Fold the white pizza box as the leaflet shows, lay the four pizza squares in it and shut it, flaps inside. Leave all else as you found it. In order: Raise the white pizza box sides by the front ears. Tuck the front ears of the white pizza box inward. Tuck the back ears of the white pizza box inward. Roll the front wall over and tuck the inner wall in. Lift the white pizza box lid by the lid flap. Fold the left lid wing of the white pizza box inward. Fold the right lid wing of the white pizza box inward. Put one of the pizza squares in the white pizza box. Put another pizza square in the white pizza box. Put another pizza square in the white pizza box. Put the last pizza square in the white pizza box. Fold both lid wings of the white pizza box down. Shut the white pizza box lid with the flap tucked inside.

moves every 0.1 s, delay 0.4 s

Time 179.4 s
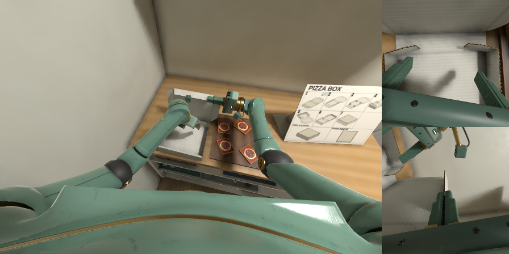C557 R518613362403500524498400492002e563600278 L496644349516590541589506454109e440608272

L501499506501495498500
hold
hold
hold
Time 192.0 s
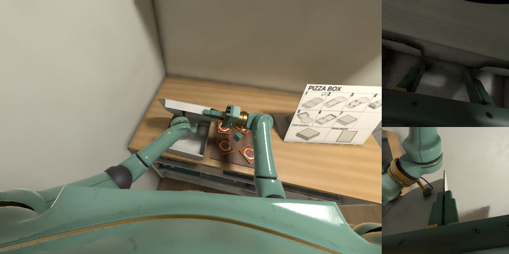C557 R511604333403501525494402481002e560615248 L496659354516579559597499476068e440610268

R499503505 L500502499
L500502499
hold
R498501500
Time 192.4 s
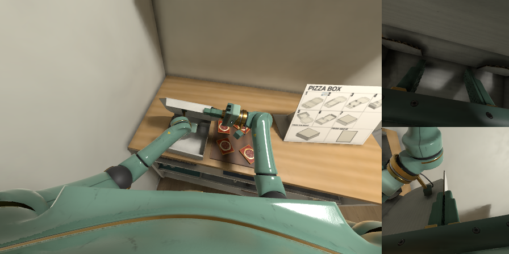C557 R512605336403500525495402482002e561615250 L496659354515580559597499476068e440610268

hold
hold
L499496494500501501496
L497489489500501501487
L495484488500500500500
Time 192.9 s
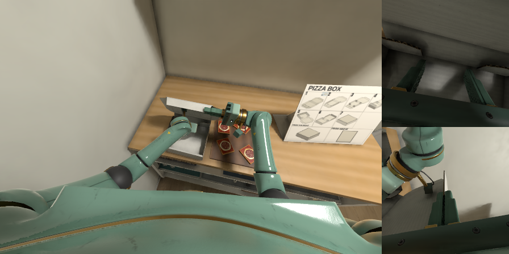C557 R512605337403500525495402483002e561614252 L496659354515580559597500476068e440610268

L493484488500500500491
L490486487
L486486486500499500491
L483487485498497498500e486504487
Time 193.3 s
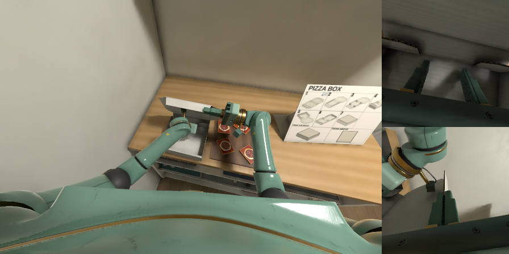C557 R512605337403500524496402483002e561614252 L495656351515580558597500475055e439611266

L481488484497496497491
L479488487496495496500
L477487490496494495490
L475485496496493495500
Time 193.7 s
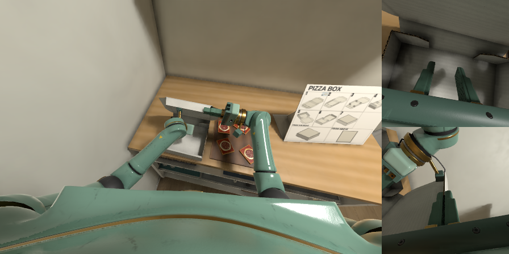C557 R512606337403500524496402483002e561614252 L491650345515580558597500476037e435613260

L473484500496494495492
L471484503496494496500
L470483504496494496490
L469482505496494496500e488496504
